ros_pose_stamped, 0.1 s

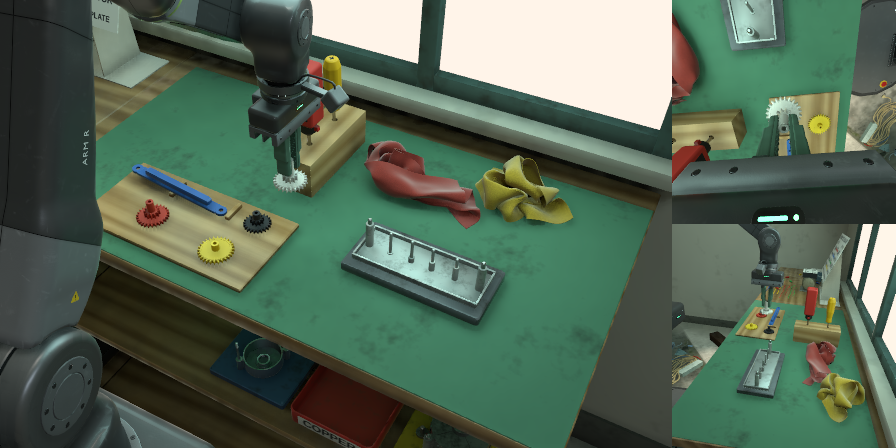R 561 9 168, 0 1 -100, -100 5 0, 12. Base. Camera -141 -452 826, 64 35 -68, 47 -88 -1
pose: {position: {x: 0.5613, y: 0.0089, z: 0.1682}, orientation: {x: -0.690, y: 0.724, z: 0.003, w: 0.002}}
gripper: {position: 0.0118}
base: {forward: 0.0000, left: 0.0000, turn_left: 0.000}

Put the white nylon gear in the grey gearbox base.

pose: {position: {x: 0.5704, y: -0.0353, z: 0.1656}, orientation: {x: -0.690, y: 0.724, z: 0.001, w: 0.002}}
gripper: {position: 0.0000}
base: {forward: 0.0000, left: -0.0001, turn_left: 0.000}
